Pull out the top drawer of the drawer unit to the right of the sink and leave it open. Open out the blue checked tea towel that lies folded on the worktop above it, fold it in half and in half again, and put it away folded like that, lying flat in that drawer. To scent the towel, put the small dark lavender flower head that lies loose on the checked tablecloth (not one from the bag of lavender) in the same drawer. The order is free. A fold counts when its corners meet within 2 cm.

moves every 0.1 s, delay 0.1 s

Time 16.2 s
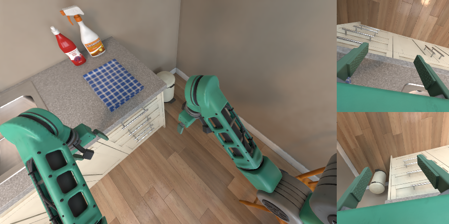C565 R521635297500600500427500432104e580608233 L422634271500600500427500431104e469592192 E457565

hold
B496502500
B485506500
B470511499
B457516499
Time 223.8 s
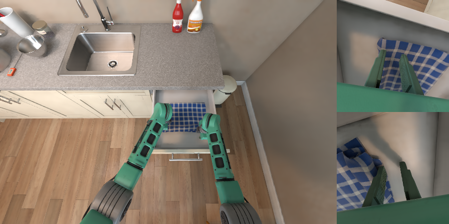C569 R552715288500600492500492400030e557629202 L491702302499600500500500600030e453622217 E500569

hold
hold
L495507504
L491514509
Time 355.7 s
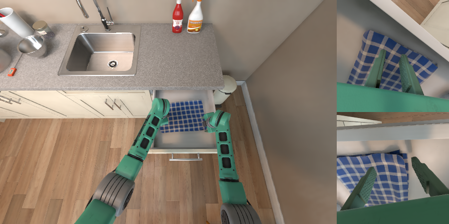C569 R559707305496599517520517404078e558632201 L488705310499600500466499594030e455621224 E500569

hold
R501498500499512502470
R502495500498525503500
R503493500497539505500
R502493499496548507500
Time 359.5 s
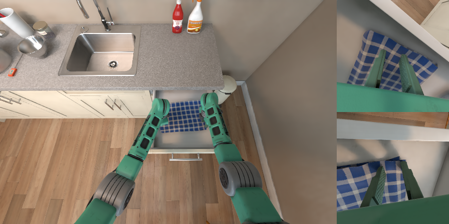C569 R561712306513596474528471408034e556618234 L488706310499600500466500594030e455622224 E500569

R500501503503500501508
hold
hold
hold
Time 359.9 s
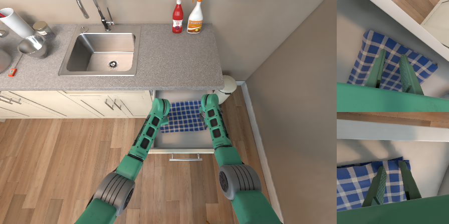C569 R561713307512597478528475407030e556619233 L488706310499600500466499594030e455622224 E500569

hold
hold
hold
R500495498
R500490496501501500505
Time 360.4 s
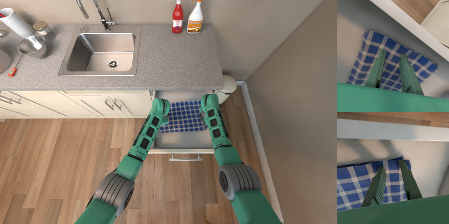C569 R561712307512597478528475407032e556619232 L488706310499600500466499594030e455622224 E500569

R500490493505504501500
R500494488510506503508
R500501486510505503500
R500507488508504502507
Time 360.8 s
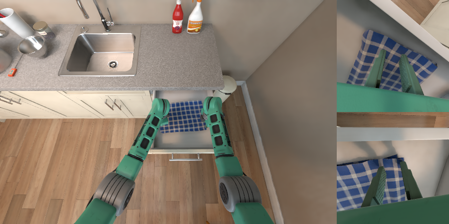C569 R561709303508599487523486404034e557625219 L488706310499600500466500594030e455622224 E500569

R499510495507502501500
R499510499506501501500
R500508500
R501504502500500500500
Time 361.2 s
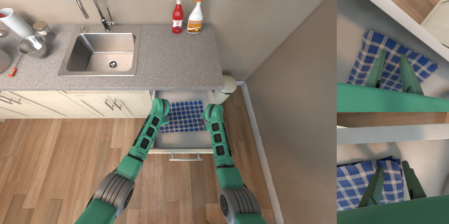C569 R561713302507600495521493402039e557628213 L488706310499600500466500594030e455622224 E500569

R500501504
hold
hold
hold
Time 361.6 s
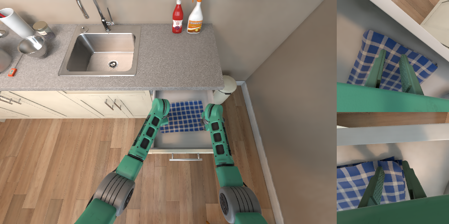C569 R561714302507600494521493403039e557628214 L488706310499600500466499594030e455622224 E500569

hold
R500500502499500500500
R500500504498500500500
R501500506498500500500
R501500505498500500500
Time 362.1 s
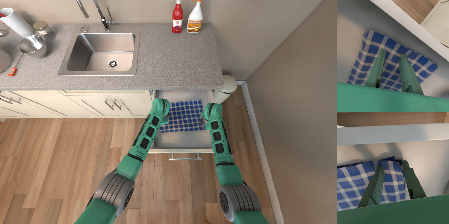C569 R561714304507599492521491403039e557627217 L488706310499600500466499594030e455622224 E500569

R500501505
R500501505
R500501506502500500500
R500501506503500500500
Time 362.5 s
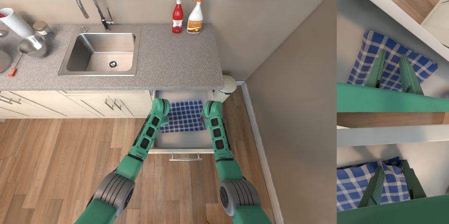C569 R561714306507599491521490403039e557626220 L488706310499600500466499594030e455622224 E500569

hold
hold
hold
hold
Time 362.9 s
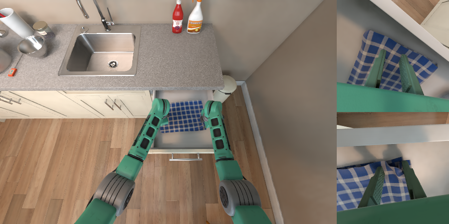C569 R561714307507600493521492403039e557626220 L488706310499600500466499594030e455622224 E500569

hold
R500501500503500501500
R501501499505500501500
R502501495504500501500
R502500495
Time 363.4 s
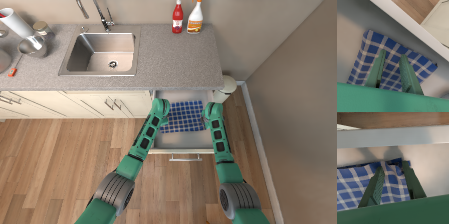C569 R562714306506600498521497402039e557628216 L488706310499600500466500594030e455622224 E500569

R502500495
R502500495
R502500493
R502498494500501500505
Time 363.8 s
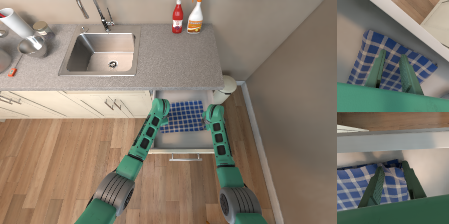C569 R562714304506600498521497402039e558628213 L488706310499600500466500594030e455622224 E500569

R501497494
R499495494501502500507
R496491496503502501500
R495489497504501501500
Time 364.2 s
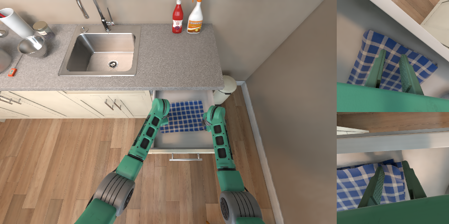C569 R562712302505600500519499402043e558629209 L488706310499600500466499594030e455622224 E500569

R496491499
hold
hold
hold
